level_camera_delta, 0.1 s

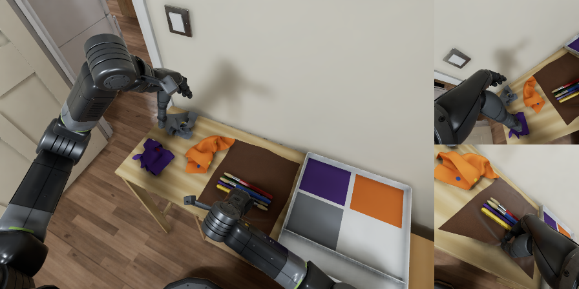R 16 748 278, 1 100 0, 47 -1 88, 0, tips 14 41 124, 17 51 126, 6 45 63, -10 43 56, -22 41 51. L -128 429 427, 0 100 0, -47 0 -88, 96, tips 15 12 123, 21 -106 124, 4 -106 125, -13 -107 122, -28 -104 102. Base. Camera 1613, -4 81 58, 100 5 0

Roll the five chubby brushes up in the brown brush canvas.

R501492503500500500501t507538478i508461474m500500500r500500500l500500500 L500500500500500500500 B500500500
